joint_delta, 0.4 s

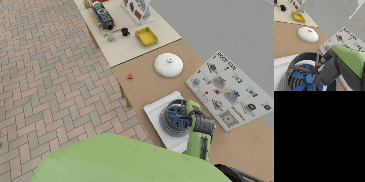R joints -17 2 123 -68 12, 387 -163 196, 2 9 -100, 99 -15 0, 14, tips 16 26 124, 16 66 125, 6 45 63, -10 43 56. Torso joints 912. Base. Camera 111 16 868, 44 12 -89, 26 -96 0

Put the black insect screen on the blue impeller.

R495503463542503486t502520494i502481493m500500500r500500500 B500500500
